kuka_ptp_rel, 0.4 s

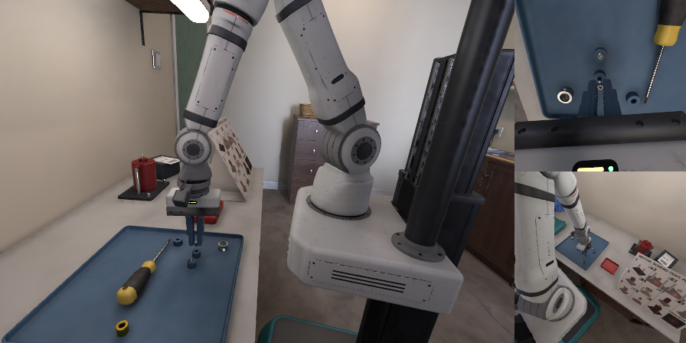R joints -28 27 135 0 18 -79, 384 172 831, 0 0 -100, 96 29 0, 8. Torso joints 484. Base. Camera 156 613 1164, 19 -93 -31, -97 -22 6

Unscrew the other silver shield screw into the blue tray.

PTP_REL {A1 -0.31, A2 0.40, A3 0.21, A4 0.01, A5 -0.59, A6 0.30}
GRIP(6.2)
